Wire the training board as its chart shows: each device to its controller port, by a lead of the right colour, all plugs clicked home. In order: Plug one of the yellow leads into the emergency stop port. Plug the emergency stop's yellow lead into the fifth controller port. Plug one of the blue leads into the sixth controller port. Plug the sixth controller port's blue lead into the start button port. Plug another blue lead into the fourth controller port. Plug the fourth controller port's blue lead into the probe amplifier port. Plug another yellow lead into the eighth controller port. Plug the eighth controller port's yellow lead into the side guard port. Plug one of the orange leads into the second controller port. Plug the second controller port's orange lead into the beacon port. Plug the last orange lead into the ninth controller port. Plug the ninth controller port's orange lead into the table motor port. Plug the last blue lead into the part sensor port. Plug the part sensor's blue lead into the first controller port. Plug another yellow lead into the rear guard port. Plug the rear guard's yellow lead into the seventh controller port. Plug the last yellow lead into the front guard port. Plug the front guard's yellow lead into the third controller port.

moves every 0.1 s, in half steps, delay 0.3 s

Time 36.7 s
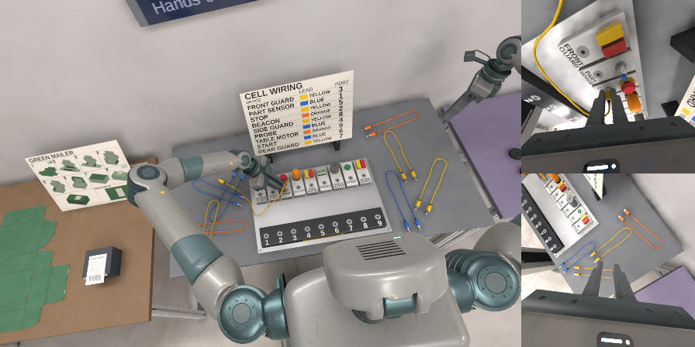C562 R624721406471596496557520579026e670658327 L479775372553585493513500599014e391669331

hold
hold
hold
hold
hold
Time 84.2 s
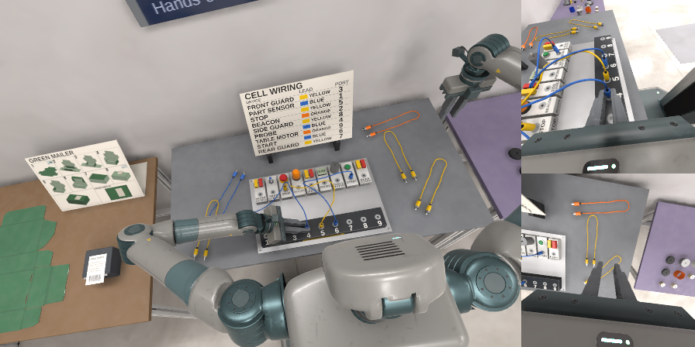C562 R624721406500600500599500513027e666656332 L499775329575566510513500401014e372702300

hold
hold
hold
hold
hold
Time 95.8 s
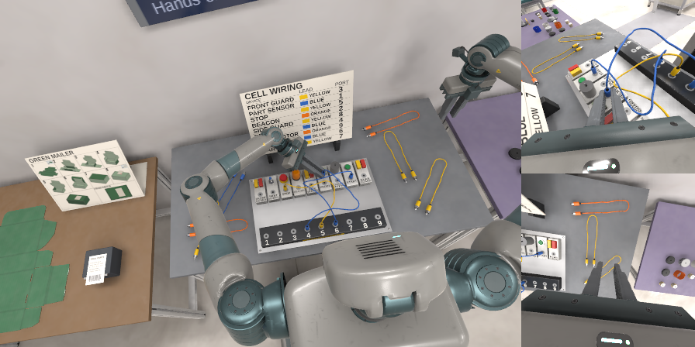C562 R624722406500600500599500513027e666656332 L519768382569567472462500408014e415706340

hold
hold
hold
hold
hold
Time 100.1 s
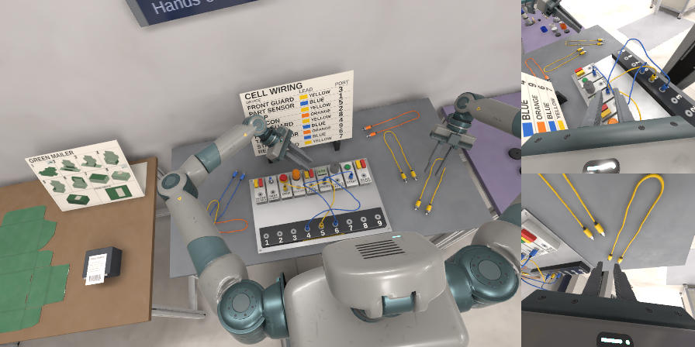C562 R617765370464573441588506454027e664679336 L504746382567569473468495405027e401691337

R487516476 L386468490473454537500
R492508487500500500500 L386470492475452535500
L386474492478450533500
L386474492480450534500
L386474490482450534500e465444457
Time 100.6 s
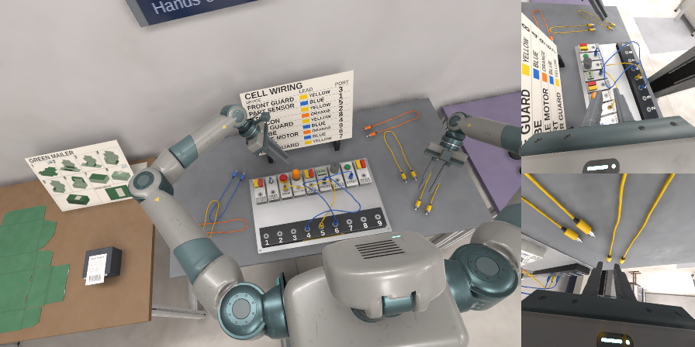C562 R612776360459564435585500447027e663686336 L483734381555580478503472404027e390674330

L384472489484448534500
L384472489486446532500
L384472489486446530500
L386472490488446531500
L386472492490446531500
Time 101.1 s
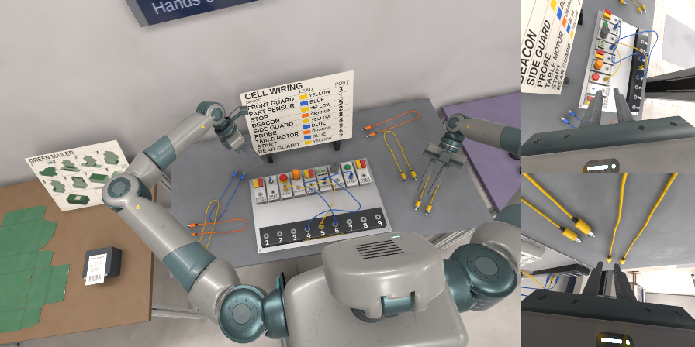C562 R612777360460564435585500447027e663686336 L458729379541589484545464418027e381662320

L386472492492444529500e477466459
L386472490494444530500e477466457
L384472489496442528500e479472459
L384472489499442526500e481476459
L384472491501442526500
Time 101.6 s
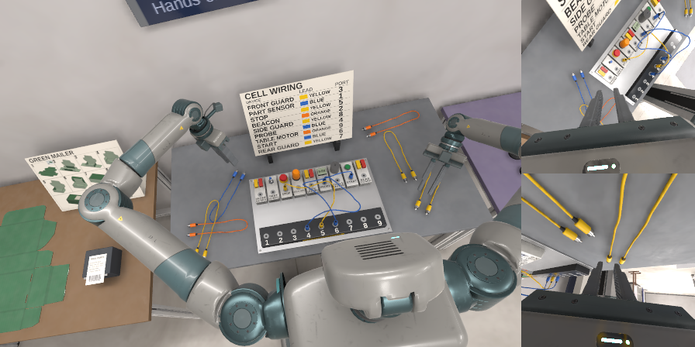C562 R612776360460564435585500447027e663686336 L434723378526596490580472447027e375654310

L384472491503442525500
L380474489503446525500
L378480489503450521500
L386498490502464516500
L404518492503476510500e487510476
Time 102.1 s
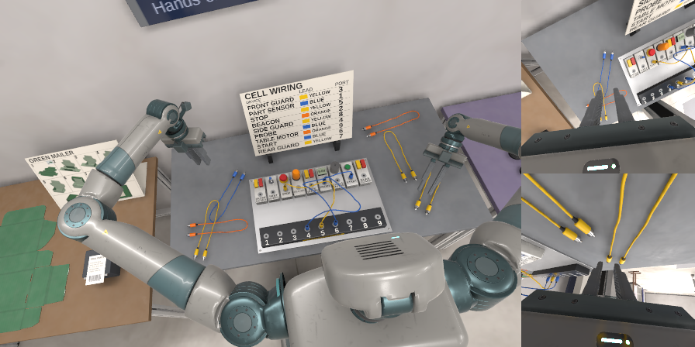C562 R612776360460564435585500447027e663686336 L409717376510599497599489487027e369649299

L434532494e492512487
R500500498 L464534495
L488526496
L498516498
hold
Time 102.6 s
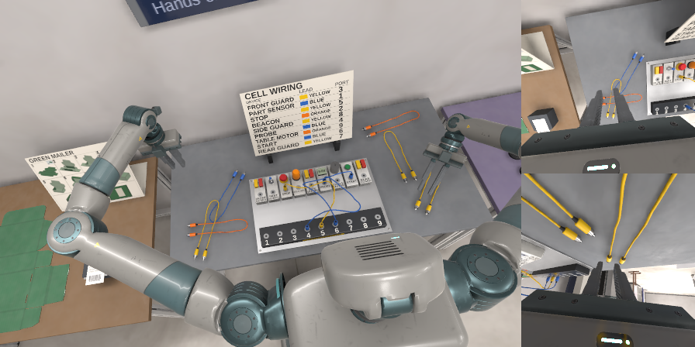C562 R612776360460564435585500447027e663686336 L387718374501600500599499513027e366650292

hold
hold
R494510485
R485524472
R479538457
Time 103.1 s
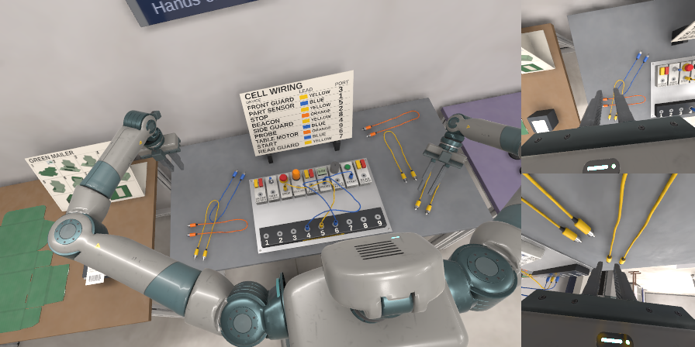C562 R612777360460564435585500447027e663686336 L386722374500600500599500513027e365652291

R476542455
R479536459
R484528470
R490518481
R495512491
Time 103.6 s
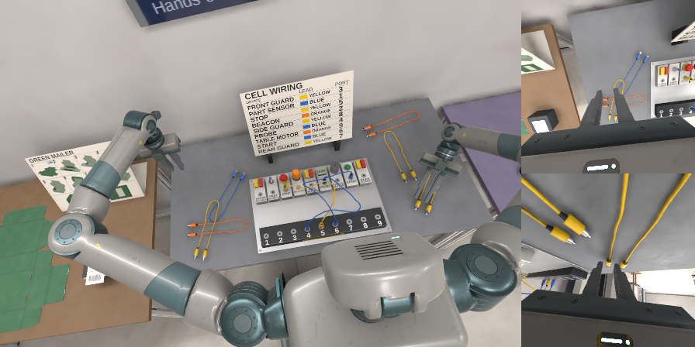C562 R609783353460564435585500447027e663688334 L386722374500600500599500513027e365652291

hold
R499504496500498500474
hold
hold
hold
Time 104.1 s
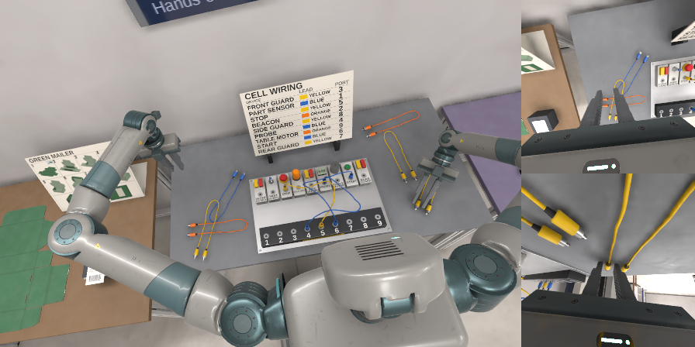C562 R607786350460564435585500447027e664690334 L386722374500600500599500513027e365652291

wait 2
R499486496
R499464496
R498426498e518460488
R498392498502500502500
R498370498511492511500
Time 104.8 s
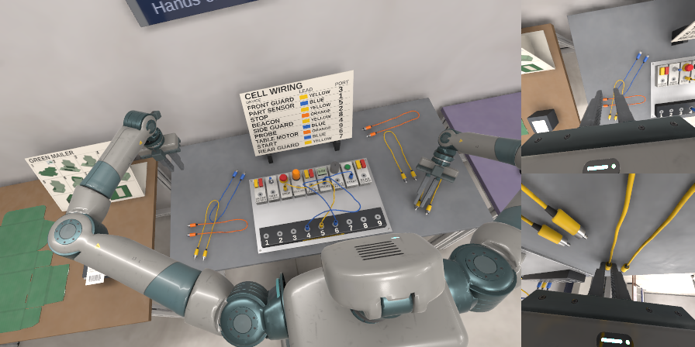C562 R607785350460564434586500448014e663690334 L386722374500600500599500513027e365652291

R499366496521482525500
R498376498532472536500
R497388496539466543500
R494398497543464546500
R493402495545462546500
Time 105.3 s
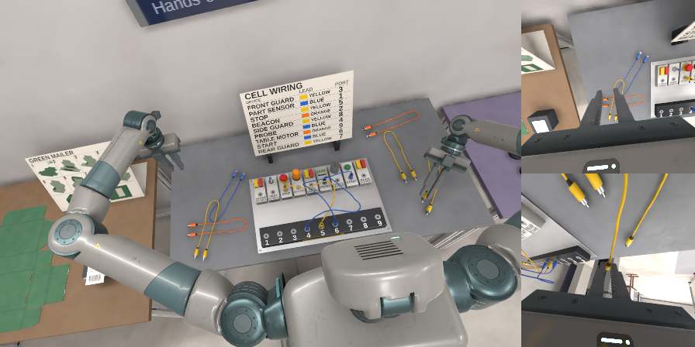C562 R607762350459567438588511454014e670680327 L386722374500600500599500513027e365652291

R491402495547460546500
R487402494549458545500
R479404493551458541500
R467412490552458539500
R448436483552458537500e513486473
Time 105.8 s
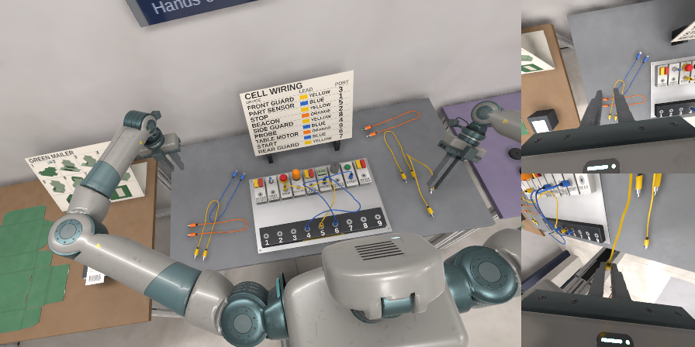C562 R605740350452571448586550489014e678674314 L386722374500600500599500513027e365652291

R430462479552458537500e508490485
R418490475552458535500e503496492
R414508475554456533500e500502498
R412522475557456529500
R414530475557456529500
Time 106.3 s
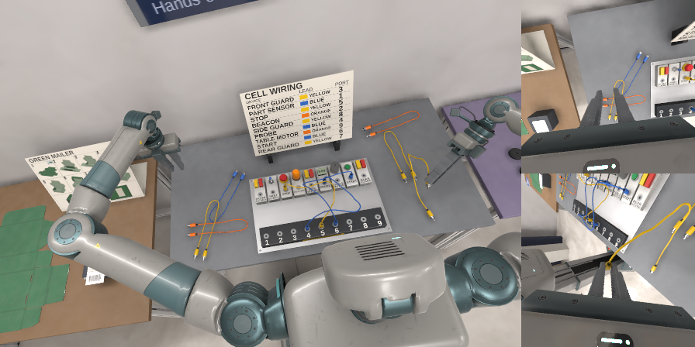C562 R595726347446575460565566537014e682671305 L386722374500600500599500513027e365652291

R416534475557456527500
R418536477557456525500
R419538486560456522500
R422540496560456520500
R429546505560456518500
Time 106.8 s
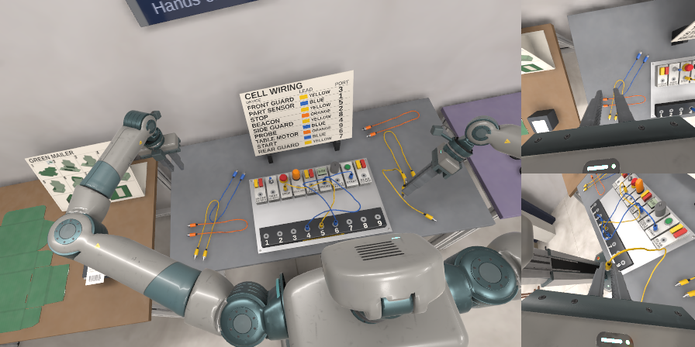C562 R577732342441576473532552579014e682672306 L386722374500600500599500513027e365652291

R434558508559456516500e480518544
R443586491551464513500
R447612471541472509500
R459624460526484505500
R470618466
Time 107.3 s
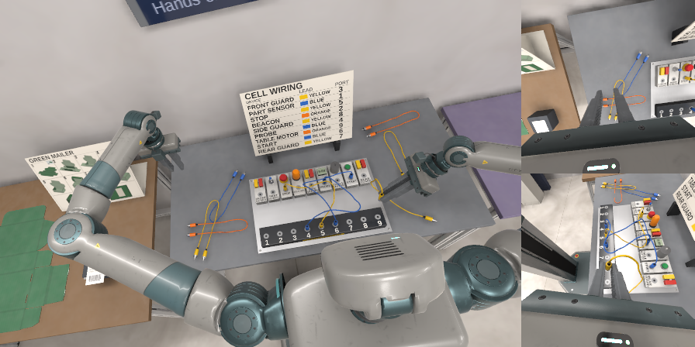C562 R561742342438577487497515599014e679675312 L386722374500600500599500513027e365652291

R483594478504498501500
R492566487
R497538494
R499520496
hold
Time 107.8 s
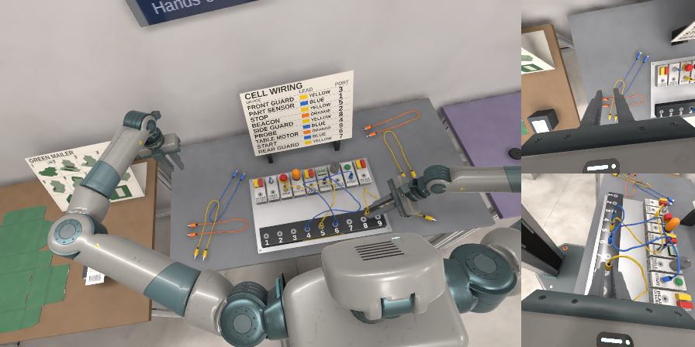C562 R554765337436576492487500599014e674686319 L386722374500600500599500513027e365652291

hold
hold
hold
hold
hold
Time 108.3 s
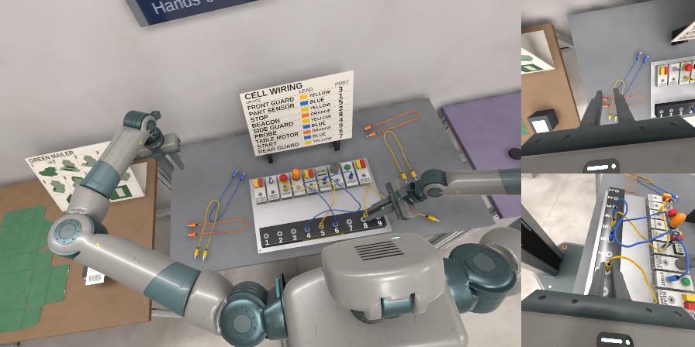C562 R553769336436577492487500599014e673688320 L386722374500600500599500513027e365652291

hold
hold
hold
hold
hold
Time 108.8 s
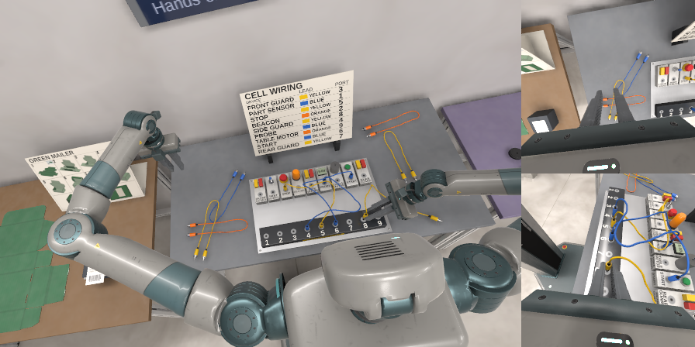C562 R553769336436577492487500599014e673688320 L386722374500600500599500513027e365652291

hold
hold
hold
hold
hold
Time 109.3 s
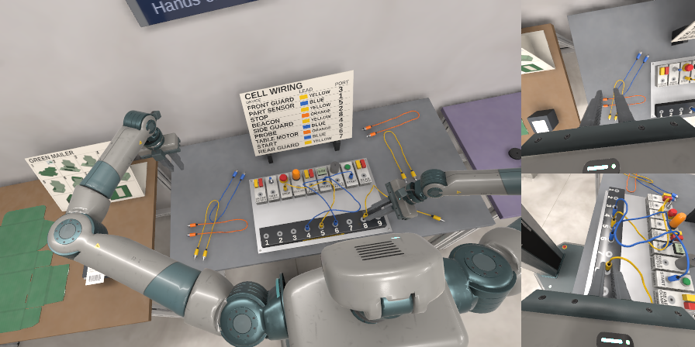C562 R553769336436577492487500599014e673688320 L386722374500600500599500513027e365652291

hold
hold
hold
hold
hold
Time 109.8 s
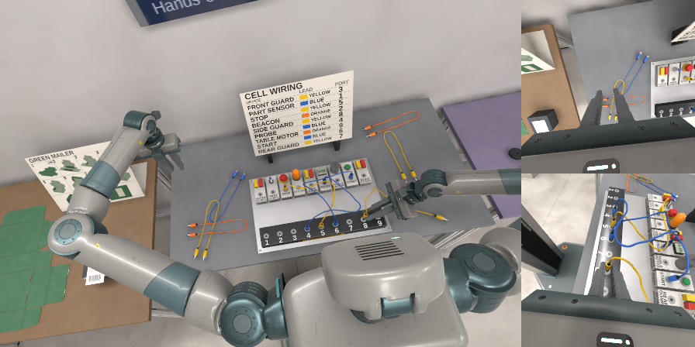C562 R554769336436577492487500599014e673688320 L386722374500600500599500513027e365652291

hold
hold
hold
hold
hold
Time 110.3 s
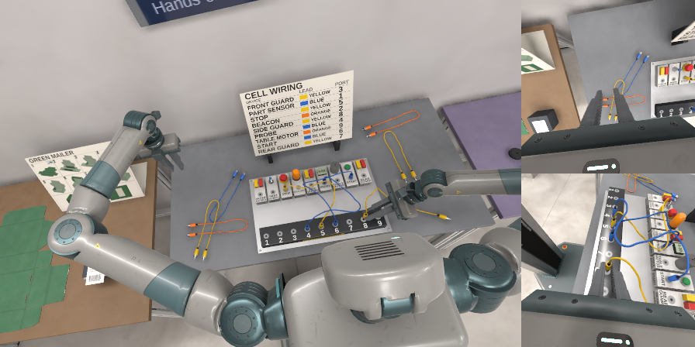C562 R554769336436577492487500599014e673688320 L386722374500600500599500513027e365652291

hold
hold
hold
hold
hold
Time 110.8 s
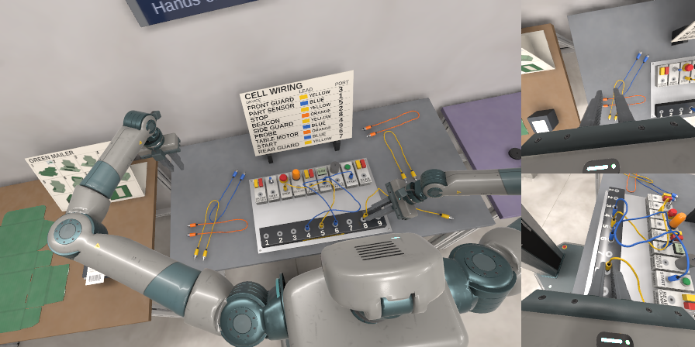C562 R554769336436577492487500599014e673688320 L386722374500600500599500513027e365652291

hold
hold
hold
hold
hold
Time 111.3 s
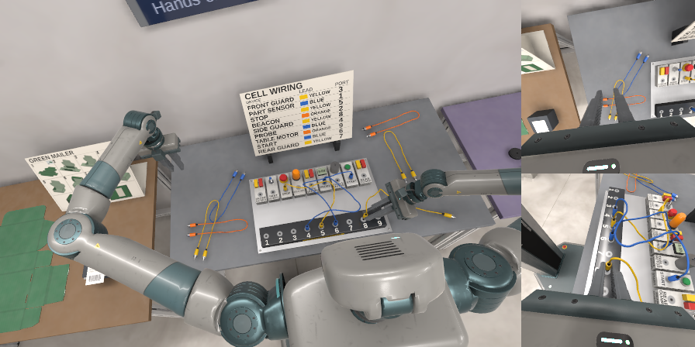C562 R554769336436577492487500599014e673688320 L386722374500600500599500513027e365652291

R500506498
R500512498
R500518498
R502518498
R502520498
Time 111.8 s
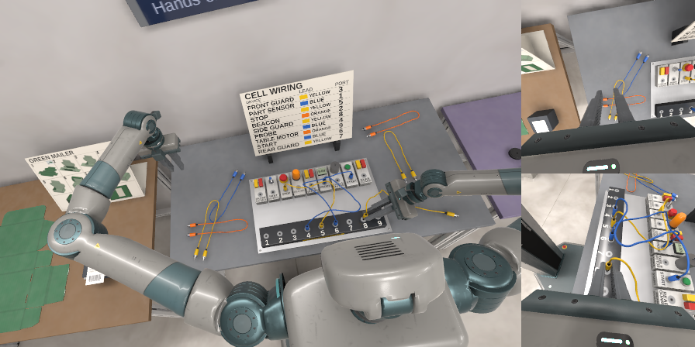C562 R553770336436577492487500599014e673688320 L386722374500600500599500513027e365652291

R500522498e493508509
R500528498e490508513
R500530498
R500528498
hold
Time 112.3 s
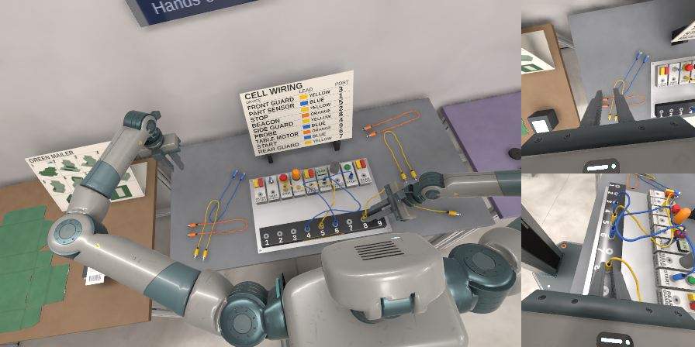C562 R554774337436577492487499599014e673690321 L386722374500600500599500513027e365652291

hold
hold
hold
hold
hold
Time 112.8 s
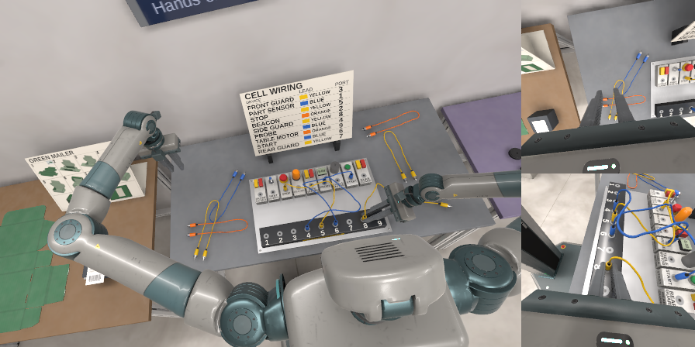C562 R553776337435576492487499599014e672691321 L386722374500600500599500513027e365652292

hold
hold
R502508498
R502502498501500496510
R502500498
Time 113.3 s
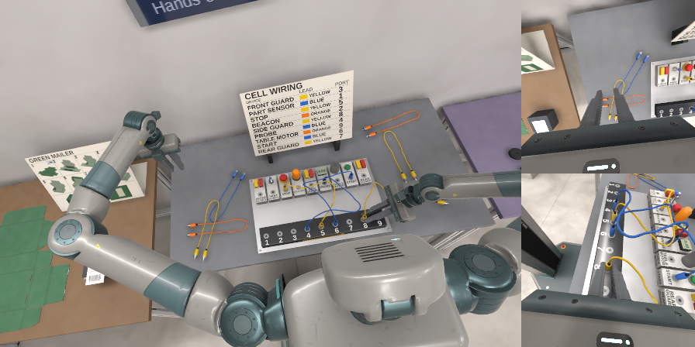C562 R553776337435576492487499599014e672691321 L386722374500600500599500513027e365652292

R498496498500500498500
hold
hold
hold
R502498498
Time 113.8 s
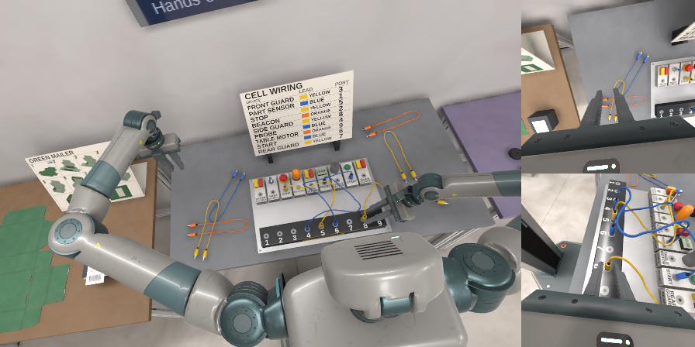C562 R554776337436577492487500599024e672691321 L386722375500600500599500513027e365652291

R510488501
R520472503
R535438507
R547408512
R555374525499500496500
R558356538495500489503
